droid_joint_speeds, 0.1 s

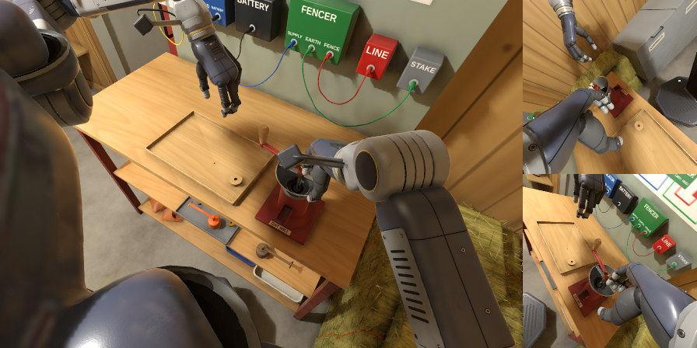R joints 55 84 -73 119 90 -70 15, 388 -87 327, -8 7 -99, 63 78 0, 45, tips 15 17 125, 21 77 125, 4 77 125, -12 77 122, -27 79 110. L joints 73 94 -75 111 119 -79 -41, 365 208 337, 0 10 -99, -15 98 10, 55, tips 15 -11 124, 24 -82 125, 6 -81 125, -10 -40 66, -22 -39 60. Torso joints 718. Base. Camera 128 -234 732, 39 44 -81, 79 -62 5

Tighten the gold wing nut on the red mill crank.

[0.01, 0.00, 0.01, 0.03, 0.00, 0.00, 0.02, 0.53, 0.000, 0.000, 0.000, 0.000, 0.000, 0.000, 0.000, 0.000, 0.000, 0.000, 0.000, 0.000, 0.000, 0.000, 0.000, 0.03, 0.00, 0.01, 0.02, 0.01, 0.00, -0.01, 0.43, 0.000, 0.000, 0.000, 0.000, 0.000, 0.000, 0.000, 0.000, 0.000, 0.000, 0.000, 0.000, 0.000, 0.000, 0.000, 0.000, 0.000, 0.000, 0.00]
